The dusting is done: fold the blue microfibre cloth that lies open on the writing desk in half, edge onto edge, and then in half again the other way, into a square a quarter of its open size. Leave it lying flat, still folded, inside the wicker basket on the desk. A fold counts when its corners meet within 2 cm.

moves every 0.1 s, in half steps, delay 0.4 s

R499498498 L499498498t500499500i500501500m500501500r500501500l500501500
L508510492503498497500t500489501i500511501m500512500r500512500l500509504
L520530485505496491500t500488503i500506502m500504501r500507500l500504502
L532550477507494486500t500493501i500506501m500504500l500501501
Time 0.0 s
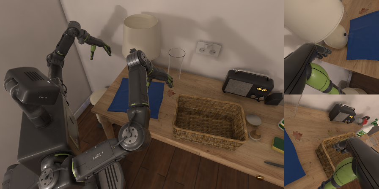C548 R514648398500600501593500536096t515488623i521606624m504606625r487607622l472604602e489628317 L429657477500600499407500464096t515512623i521394624m504394625r487393622l472396602e355663471

L544564472509492481500t500496501m500501500r500503500l500503502
L554570468510490478500t501480501i500511501m500507500r500504500
L556570464512490477500t500500499i500501499m500504500l501502501
L557566462512490477500t500495500i500502500l501501500
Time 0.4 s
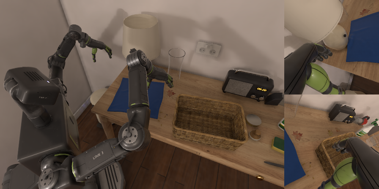C548 R514648398500600501593500536096t515488623i521606624m504606625r487607622l472604602e489628317 L433663474506600503408507461086t515502625i521402626m504400626r487401622l472400605e356669471

L561564460512490477500t500483498i500509500m500506499
L564562461512490477500t500506499i500499500m500501500
L564556461512490477500i500496499m500499500l500501501e504472509
L556544462508492483500l499500500e512438521
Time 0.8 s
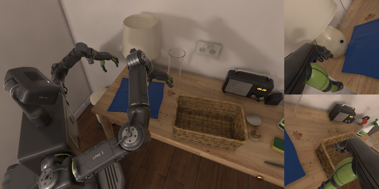C548 R514648398500600501593500536096t515488623i521606624m504606625r487607622l472604602e489628317 L447680467523596513415527455073t515494626i521408626m504405626r488405622l473404606e356682468

L537528475501494493500e520438520
L524516490497492499500l500499500
L523514492496494502500e542528506
L526514489497496503500e549548502
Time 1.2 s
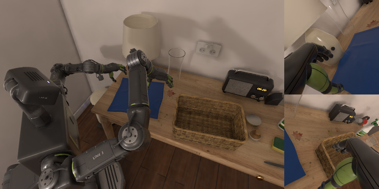C548 R514648398500600501593500536096t515488623i521606624m504606625r487607622l472604602e489628317 L459690460534592521422540453078t515499625i521407626m504406626r488405622l472405607e357676470

L525512487499496503500e551550497
L534516483496494506500e568560492
L554528474489490514500e608570483
L575534462485488520500e638564472
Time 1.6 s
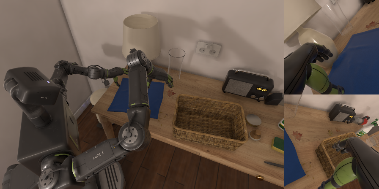C548 R514649398500600501593500536096t515488623i521606624m504606625r487607622l472604602e489628317 L465694457533592521423539449080t515501624i521406625m504406625r488405622l472404606e366679472

L584534458486486522500e641546464
L582530457486486522500
L574526461485488520500
L563518465487490515500
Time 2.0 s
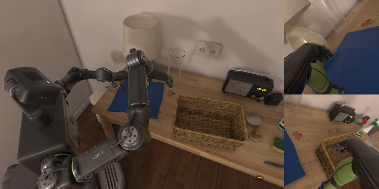C548 R514648398500600501593500536096t515488623i521606624m504606625r487607622l472604602e489628317 L476700452523596516424527442080t515501624i521406625m504406625r487405622l472404607e388692468

L548512475491494510500
L529506483494496507500
R498498496
L503498497
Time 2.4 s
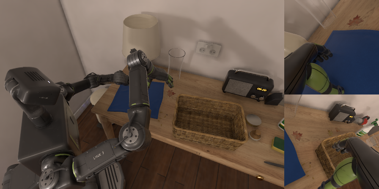C548 R514648398500600501593500536096t515488623i521606624m504606625r487607622l472604602e489628317 L494707442506600505427508432080t515501624i521406625m504406625r487405622l472404607e412697459

hold
hold
hold
hold
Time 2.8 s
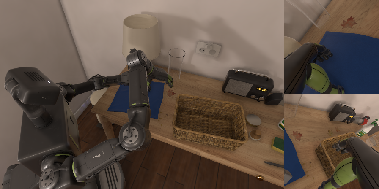C548 R514648398500600501593500536096t515488623i521606624m504606625r487607622l472604602e489628317 L496708441504600503428505431080t515501624i521406625m504406625r487405622l472404607e417697456

L497496497
L497494497
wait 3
L498514496
L498528495
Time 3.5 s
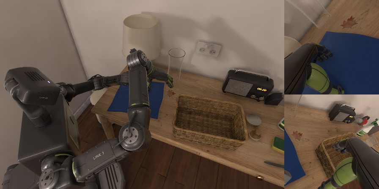C548 R514649398500600501593500536096t515488623i521606624m504606625r487607622l472604602e489628317 L496707441504600503428505431080t515501624i521406625m504406625r487405622l472404607e417697456

L496532495
L497526497
L497524497
L498528496
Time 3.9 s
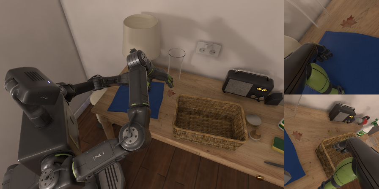C548 R514649398500600501593500536096t515488623i521606624m504606625r487607622l472604602e489628317 L496711441504600503428505431080t515501624i521406625m504406625r487405622l472404607e416698456

hold
L497528497
hold
hold
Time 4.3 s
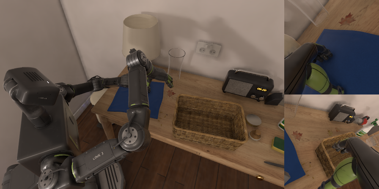C548 R514648397500600501593500536096t515488623i521606624m504606625r487607622l472604602e489628317 L496712440504600502428505431080t514501624i521406625m504406625r487405622l472404607e416699456

R500498500 L495516498
L495508498t502500501
Lm500501500
L497508499
hold
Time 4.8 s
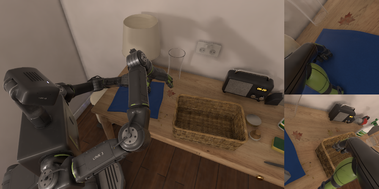C548 R514648398500600501593500536096t515488623i521606624m504606625r487607622l472604602e489628317 L496712440503600502428503431080t514501624i521406625m504405625r487405622l472404607e416699456

Lt501501500r500504500l500503501
L496510495t500496500i500503500m500501500r500506500l500505502
L492510486502508499500t500491501i500505501m500503500
L485510476502518499500t500491501i500505501r500503500l500503501
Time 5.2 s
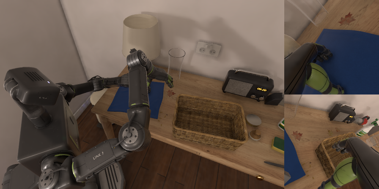C548 R514648398500600501593500536096t515488623i521606624m504606625r487607622l472604602e489628317 L496712440503600502428504431080t515500625i521406625m504406625r487405622l472404607e416699456

L481510467502526499500t501495500m500503500r500503500l500503501
L477510458502532499500t501502500i500501500
L476510456502532499500t501506499i500502499m500503500r500504500l500504500
L478510460502530499500t502506500i500503499m500504500r500505500l500505500e476502510
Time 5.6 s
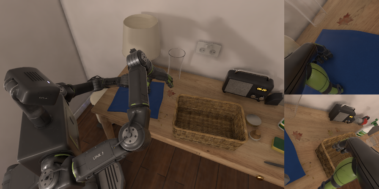C548 R514648398500600501593500536096t515488623i521606624m504606625r487607622l472604602e489628317 L494712438504600502422505438065t514490626i521410626m504408625r488411622l472409609e414699456

L482510469501524502500r500505500l500504500
L486510478501516502500t502504500i500503500m500504500r500506500l500504500
L492510486i500503500m500504500l500504500
Lt502504500i500503500r500504500
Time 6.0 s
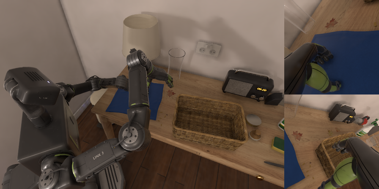C548 R514648398500600501593500536096t515488623i521606624m504606625r487607622l472604602e489628317 L491712431505600502411505454060t513487625i521413626m504411625r488415622l472414609e411700458

Lt503503500i500503500m500503500r500503500l500503500
Li500503500m500503500r500503500l500503500
Rt500505501i500495501m500494500r500494500l500496502 L496504495m500503500
R499498498500498500500t500512501i500488501m500488500r500488500l500491505 L494486496t503502501i500502500m500503500r500502500l500502500
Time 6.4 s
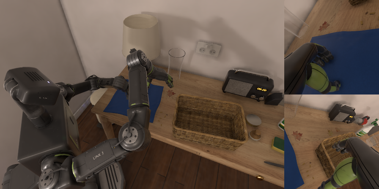C548 R514648398500600501593500536096t515488623i521606624m504606625r487607622l472604602e489628317 L489712428504600502408505460054t512485624i521417625m504416625r488421622l472419609e410699459

R499500498502494499500i500486501m500488500r500488500 L493464499t502500501i500503500m500503500r500502500l500502500
R498504501502486499500t500513500i500489500m500488500r500488500l501494503 L486450504499492498500t501494500i500505500m500503500
R498510505503478497500t500512500i500489500m500488500r500488500l501492503 L478448510500482500500t501488498i500507499m500504499r500502500
R499516512503474497500t500513500i500489500m500488500r500488500l501490502 L470458516500474500500t500501500i500499500m500500499r500495500l500495500e506472513
R500524520503472497500t500505500i500499500m500499500r500495500 L463468521498468501500i500497500m500499500e494462522
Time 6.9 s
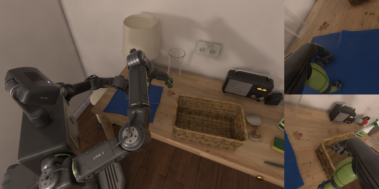C548 R514649398500600501593500538082t515498624i521594626m504596625r488596622l472597606e489628316 L489709428504600502408504461052t515487625i521420625m504420626r488425622l472423609e410698459

R498532525505472496500t501518498i500492499m500496499r500495500l500493500 L457476526497466503500e487458525
R498540529505472496500t500503500i500498500m500498500 L454480529499468503500e478452529
R501544532505472496500t501517498i500488499m500492499 L454484529499468503500e471444533
R500548535505472496500t499494500i500501500m500497500 L451486528497468503500e464434533
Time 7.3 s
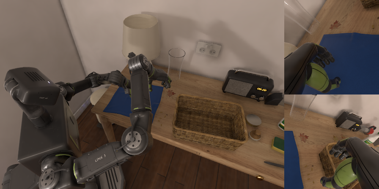C548 R514652401502600503584497554056t515511624i521582626m504583625r488583622l473586609e491632315 L482700432504600502417504445047t515483624i521422625m504421625r488422622l472420609e411692462

R500552535505472496500t500494500i500501500 L453488527497468503500e465430529
R498554536503472497500t499491501 L456490524499468503500e467432523
R499560538501472497500 L460494522501468502500e471440517
R501566541502474499500 L463500521501472502500e468454516
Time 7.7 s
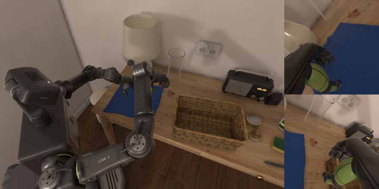C548 R514662409504600506571492570038t516524623i521575625m504579625r488580622l473582609e493640315 L472697438502600501433502426050t515486625i521421625m504421625r488420622l472419609e405680469

R501574541500478500500 L467506519502476499500e472468510
R501576541498482501500 L470508516504480498500e476476506
R500578539496482502500 L473512512504482498500e478480505
R499580538496484502500 L476516510502482499500e484486503
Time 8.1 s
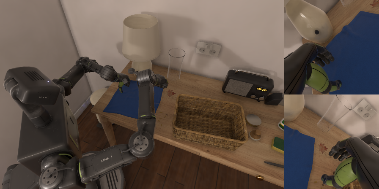C548 R514678419504600508553491584049t515515624i521579625m504579625r488580622l473582609e494649319 L463697445500600501453501412050t515486625i521421625m504421625r488420622l472419609e398668473

R498574536498486501500e484528538 L480516509503484501500e490492502
R498564531500488500500e484512533 L484514507504488500500e494494501
R501546522500490500500e487502525 L489510505502492499500e492494501
R501530513500494500500 L494506501502494499500e496492502
